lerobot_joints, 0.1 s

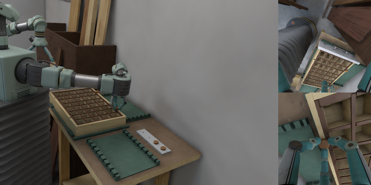R joints 83 64 -86 101 -128 107 77, 468 -390 81, 0 0 -100, -27 96 0, 22, tips 0 -19 146, 15 8 146, -18 10 146. L joints 100 43 -75 109 -127 138 44, 444 209 265, 0 0 -100, 89 45 0, 142, tips 0 109 127, 95 -55 129, -95 -55 129. Torso joints 392. Base. Camera -691 -1046 715, 85 38 -37, 44 -89 11
{"right_j1.pos": 82.8, "right_j2.pos": 64.3, "right_j3.pos": -85.7, "right_j4.pos": 101.4, "right_j5.pos": -127.7, "right_j6.pos": 107.0, "right_j7.pos": 77.2, "right_grip.pos": 15, "right_thumb_x.pos": 0.0, "right_thumb_y.pos": -19.0, "right_thumb_z.pos": 146.2, "right_index_x.pos": 15.1, "right_index_y.pos": 8.5, "right_index_z.pos": 146.3, "right_middle_x.pos": -18.1, "right_middle_y.pos": 9.8, "right_middle_z.pos": 145.9, "left_j1.pos": 100.4, "left_j2.pos": 43.3, "left_j3.pos": -74.9, "left_j4.pos": 109.3, "left_j5.pos": -127.3, "left_j6.pos": 137.7, "left_j7.pos": 43.8, "left_grip.pos": 100, "left_thumb_x.pos": 0.0, "left_thumb_y.pos": 109.2, "left_thumb_z.pos": 127.0, "left_index_x.pos": 94.9, "left_index_y.pos": -54.9, "left_index_z.pos": 129.0, "left_middle_x.pos": -94.9, "left_middle_y.pos": -54.8, "left_middle_z.pos": 129.0, "t1.pos": 392.1, "forward.pos": 0.0, "left.pos": 0.0, "turn_left.pos": 0.0}

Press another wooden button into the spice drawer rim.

{"right_j1.pos": 82.2, "right_j2.pos": 64.4, "right_j3.pos": -85.7, "right_j4.pos": 101.2, "right_j5.pos": -127.7, "right_j6.pos": 106.3, "right_j7.pos": 77.3, "right_grip.pos": 5, "right_thumb_x.pos": -1.0, "right_thumb_y.pos": -4.0, "right_thumb_z.pos": 138.2, "right_index_x.pos": -0.9, "right_index_y.pos": -1.6, "right_index_z.pos": 137.3, "right_middle_x.pos": -1.1, "right_middle_y.pos": -1.2, "right_middle_z.pos": 135.9, "left_j1.pos": 100.4, "left_j2.pos": 43.2, "left_j3.pos": -75.0, "left_j4.pos": 109.2, "left_j5.pos": -127.3, "left_j6.pos": 137.7, "left_j7.pos": 43.7, "left_grip.pos": 100, "left_thumb_x.pos": 0.0, "left_thumb_y.pos": 109.3, "left_thumb_z.pos": 126.9, "left_index_x.pos": 95.7, "left_index_y.pos": -55.5, "left_index_z.pos": 128.0, "left_middle_x.pos": -95.7, "left_middle_y.pos": -55.4, "left_middle_z.pos": 128.0, "t1.pos": 392.0, "forward.pos": 0.0, "left.pos": 0.1, "turn_left.pos": 0.0}
